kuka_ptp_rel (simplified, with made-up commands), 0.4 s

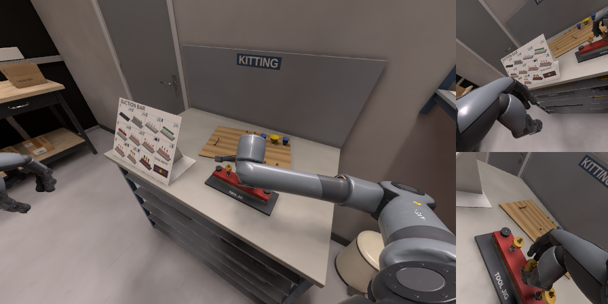R joints 35 62 -45 127 33 -91 82, 548 -202 953, 0 1 -100, 94 -34 -1, 32, tips 16 22 123, 26 71 124, 6 71 125, -13 40 66. L joints 75 126 -60 142 105 -51 25, 451 300 1129, 0 0 -100, -96 29 0, 32, tips 17 -22 124, 26 -71 124, 6 -71 124, -13 -40 67. Torso joints 645. Base. Head -17 38. Camera 133 -25 1412, 75 -23 -62, -29 -96 0

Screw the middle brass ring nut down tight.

R: PTP_REL {A1 -3.35, A2 12.17, A3 5.73, A4 -1.47, A5 25.61, A6 30.89, A7 -47.47}
R: GRIP(32.5)
L: PTP_REL {A1 -0.13, A2 -0.13, A3 -0.15, A4 -0.27, A5 -0.01, A6 0.09, A7 -0.23}
L: GRIP(32.1)
